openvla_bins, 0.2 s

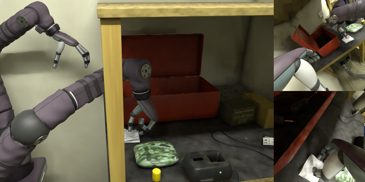R -5 152 859, -47 83 31, 88 42 22, 12, tips 15 22 139, 15 62 140, 7 35 80, -9 32 70, -22 32 63. L -295 -113 993, 0 93 38, -99 6 -15, 114, tips 15 24 137, 21 -109 141, 4 -109 141, -13 -110 136, -28 -111 118. Camera 493, 0 -92 -38

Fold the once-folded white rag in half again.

133 126 127 128 130 125 55 128 126 128 128 129 128 128 128 128 128 128 128 128 128 128 128 128 128 128 128 128 255 128 128 128 128 128 128 128 128 128 128 128 128 128 128 128
